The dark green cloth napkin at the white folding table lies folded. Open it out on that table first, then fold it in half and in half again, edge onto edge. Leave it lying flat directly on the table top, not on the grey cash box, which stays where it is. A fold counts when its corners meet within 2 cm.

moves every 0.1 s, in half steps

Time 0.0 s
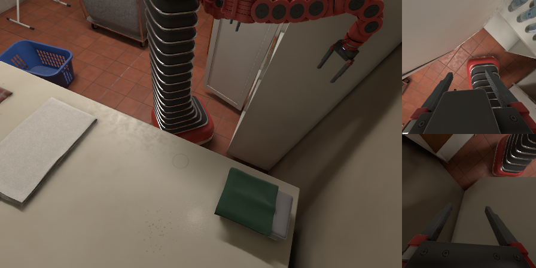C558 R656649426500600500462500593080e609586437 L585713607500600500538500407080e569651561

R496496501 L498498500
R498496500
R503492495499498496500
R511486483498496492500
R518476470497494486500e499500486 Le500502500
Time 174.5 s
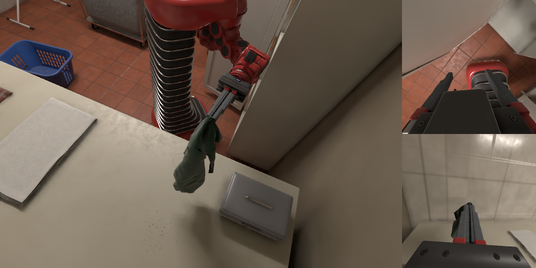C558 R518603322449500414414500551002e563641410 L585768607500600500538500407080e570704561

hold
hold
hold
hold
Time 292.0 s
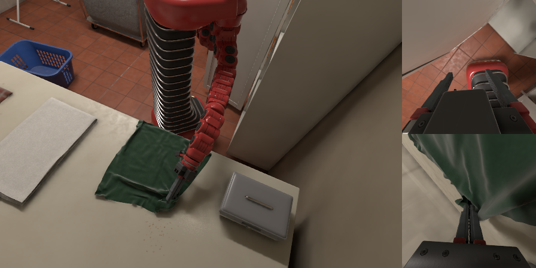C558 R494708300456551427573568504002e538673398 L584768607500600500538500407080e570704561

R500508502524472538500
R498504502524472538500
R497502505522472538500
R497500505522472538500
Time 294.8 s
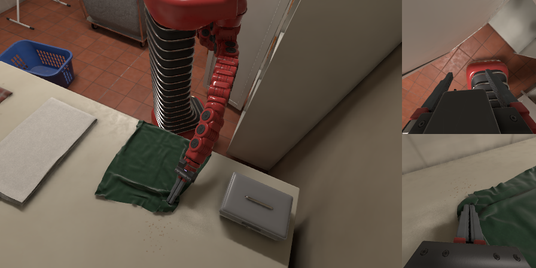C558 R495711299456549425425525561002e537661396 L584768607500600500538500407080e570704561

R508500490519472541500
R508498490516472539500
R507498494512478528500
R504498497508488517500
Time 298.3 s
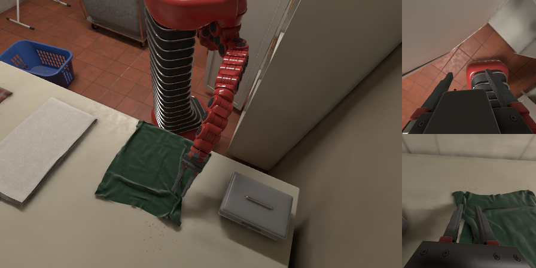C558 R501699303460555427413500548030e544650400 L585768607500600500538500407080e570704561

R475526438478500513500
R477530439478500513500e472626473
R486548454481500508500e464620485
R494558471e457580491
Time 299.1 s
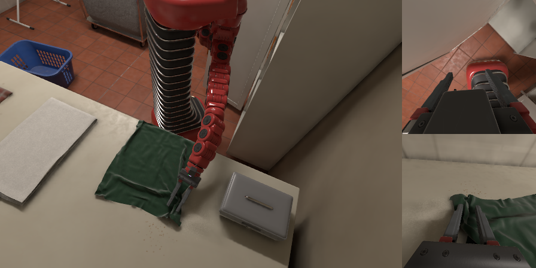C558 R498710293456544422413500549030e536672396 L584768607500600500538500408080e570703561

hold
hold
R500496502
R500496502
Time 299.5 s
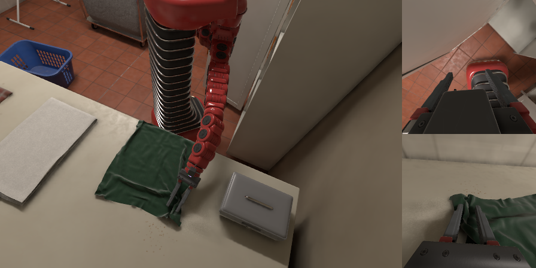C558 R498710293456544422413500549030e536671395 L584768607500600500538500407080e569703561

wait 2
R498500502
R498502502e497510505
R501506504e496508499
R501508504500500498500e504504497
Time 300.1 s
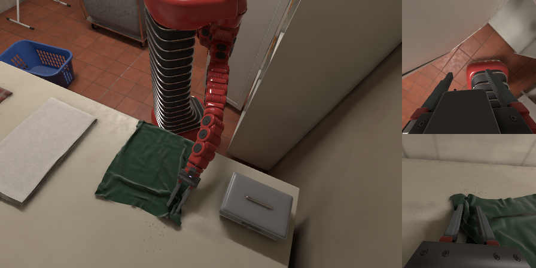C558 R498711293456544421413500548030e535672396 L584768607500600500538500407080e570704561

R499508504e500504500
R501506504e496508503
R501502504500500498497e493510504
R499500504e493510504
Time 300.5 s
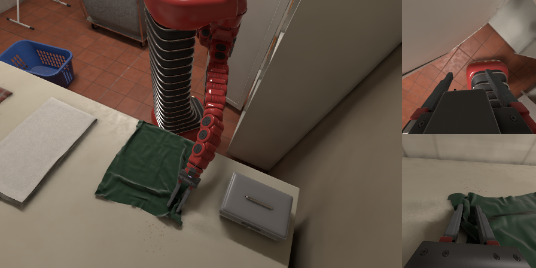C558 R498712293457544421413501549030e535673396 L584768607500600500538500407080e570704561

Re496506501
hold
hold
R498500502
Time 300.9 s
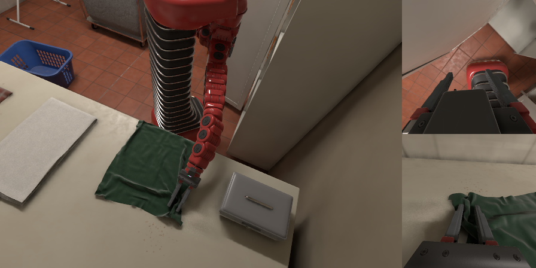C558 R499712293457544421413501548027e534673396 L584768607500600500538500408080e569703561

R498500502
hold
hold
R498498502
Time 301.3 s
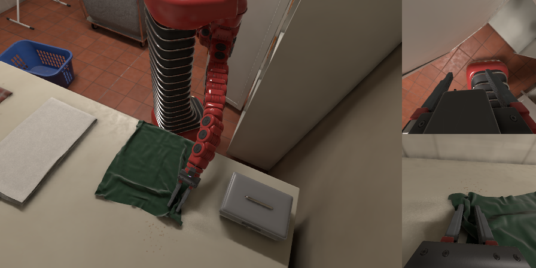C558 R498712293457544421413501548027e535673396 L584768607500600500538500407080e569703561

hold
hold
hold
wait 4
R498500502e505492497
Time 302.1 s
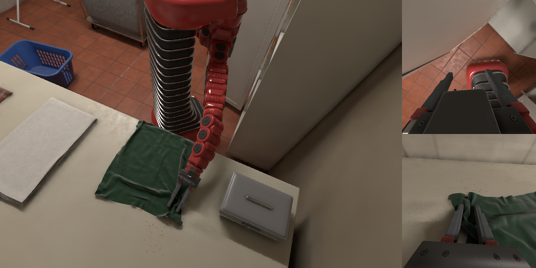C558 R498712293457544421413501548027e535673396 L584768607500600500538500407080e569703561

Re507492496
hold
hold
hold
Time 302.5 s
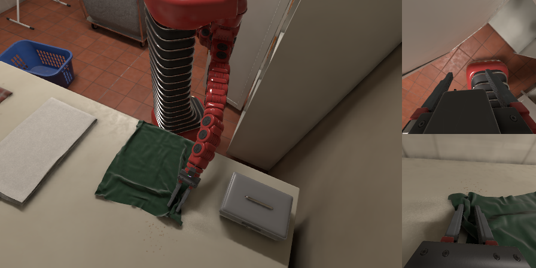C558 R498712293457544421413501548027e536672396 L585768607500600500538500407080e569703561

hold
R500500502500500500539
R502500502
hold
hold
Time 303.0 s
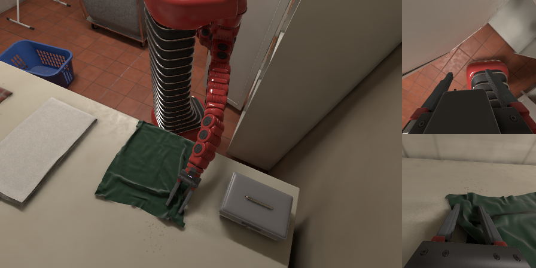C558 R499712293457544421412501548052e536672395 L584768607500600500538500407080e569703561

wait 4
R496500503
hold
hold
R496480509496508503490
R497460513491514506490e539542512
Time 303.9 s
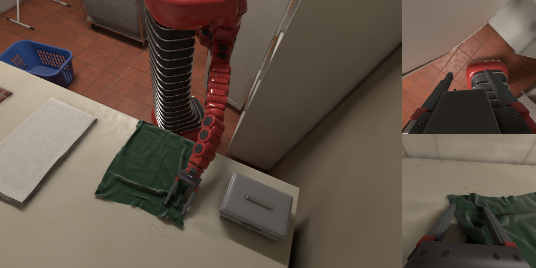C558 R499712293456544421413501549062e537673396 L584768607500600500538500407080e569703561

R497442525486520509490
R490440551489520508475e544570534
R485442573495520505500e534564546
R481448594500518502500e519556553
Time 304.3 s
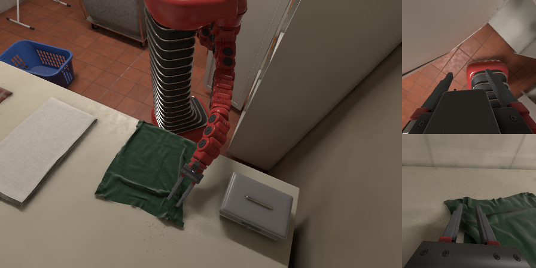C558 R498704299448539424418501557030e543682399 L584768607500600500538500407080e569703561

R477448607502518500500e502546557
R475450616505516497500e479540557
R473454624507516496500
R471456633509516494500
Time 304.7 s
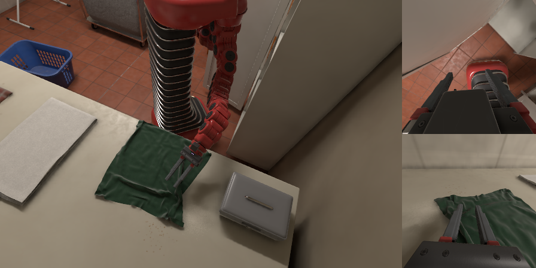C558 R494697316442541429423501564030e541689409 L585768607500600500538500407080e569703561

R469458637511516494500
R464464640511518492500
R454474640511520494500
R444482641509524494500
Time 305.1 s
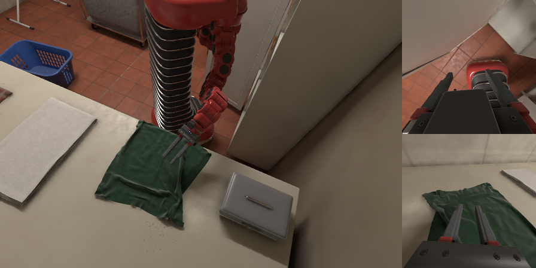C558 R490691337438546436428501570030e533692418 L584768607500600500538500407080e569703561

R435492640507526494500e446508552
R430500635507528494500
R435504620505524495500
R442506602505522495500e466510534
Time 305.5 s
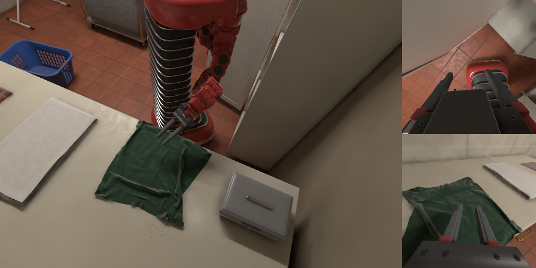C558 R482690355433548444436501577030e524693427 L584768607500600500538500407080e569703561

R449506588504520497500e497522517
R450502592504520497500e531530502
R441506608504524497500e550532496
R434506624503526495500e545524501
